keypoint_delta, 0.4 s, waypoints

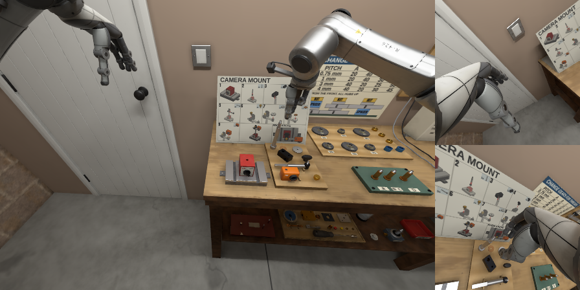R 256 283 523, 0 100 -1, 50 1 87, 35, tips 15 26 134, 26 77 135, 6 76 135, -11 44 71. L -262 131 460, 0 100 0, -5 0 -100, 104, tips 9 10 133, 25 -112 135, 7 -113 135, -11 -113 131. Base. Camera 484, 0 64 77, 100 0 0

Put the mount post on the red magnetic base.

R490535524503501511499500493t500501500i500496500m500498500r500500500 L500500499500499500500499500 B500500500
